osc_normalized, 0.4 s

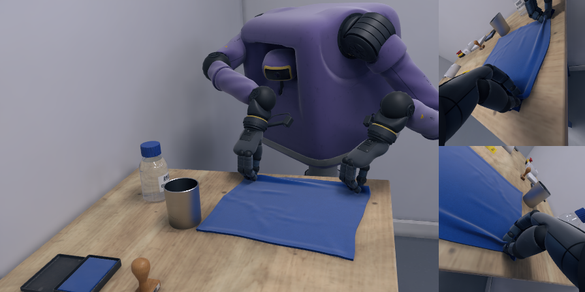R 416 223 18, 1 0 -100, 89 45 1, 0, tips 17 30 106, 26 45 107, 7 45 107. L 252 429 18, 0 -1 -100, -100 0 0, 0, tips 17 -31 106, 26 -47 107, 7 -47 107. Camera 938 1148 478, -40 -85 -33, -89 45 -8

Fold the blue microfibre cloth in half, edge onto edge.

[0.003, 0.015, 0.084, 0.004, 0.001, 0.003, 1.00, 0.000, 0.000, 0.000, 0.000, 0.000, 0.000, 0.000, 0.000, 0.000, 0.005, 0.014, 0.078, -0.075, 0.111, 0.033, 1.00, 0.000, 0.000, 0.000, 0.000, 0.000, 0.000, 0.000, 0.000, 0.000]
